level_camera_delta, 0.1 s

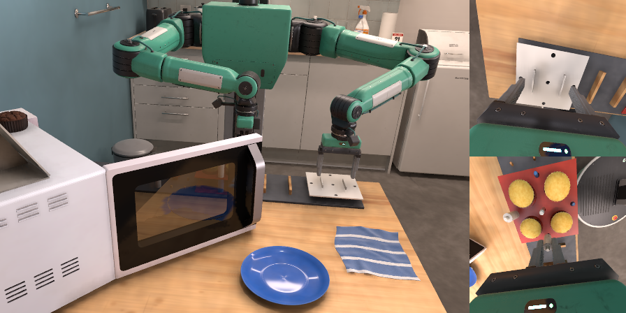R 50 507 1194, 0 100 0, 8 0 100, 17. L 338 558 1163, -1 100 -1, -100 -1 8, 94. Base. Camera 634, 2 41 91, 100 -4 0

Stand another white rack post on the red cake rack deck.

R503504500500500500483 L500500500 B500500500
